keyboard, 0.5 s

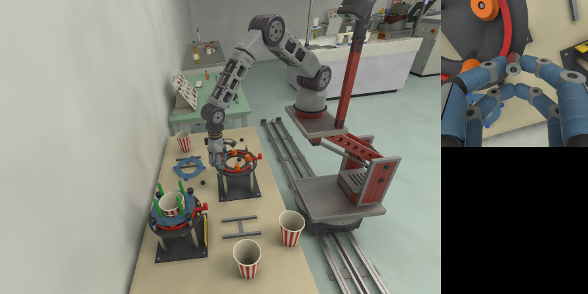R -73 628 784, -1 100 -1, -33 -1 -94, 9, tips 18 -13 145, 18 12 145, -18 5 143, -18 -6 143. Base. Camera 830, -6 56 82, 99 11 0

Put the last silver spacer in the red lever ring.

> a1 f11 x9
